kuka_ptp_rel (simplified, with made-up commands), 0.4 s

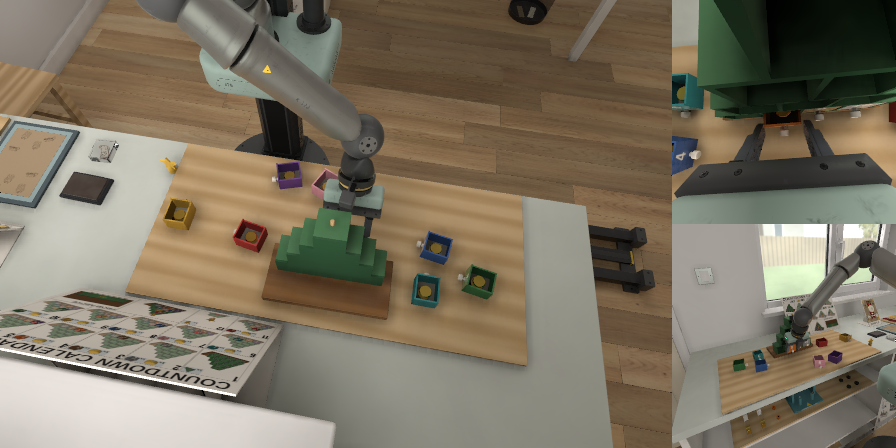R joints -3 54 54 110 -95 55 111, 494 339 51, 47 1 -88, 2 -100 0, 55. Torso joints 475. Base. Camera 855 366 819, -45 -7 -89, -18 98 2

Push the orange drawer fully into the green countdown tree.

PTP_REL {A1 -0.73, A2 -0.12, A3 -0.32, A4 1.75, A5 -1.08, A6 0.15, A7 2.64}
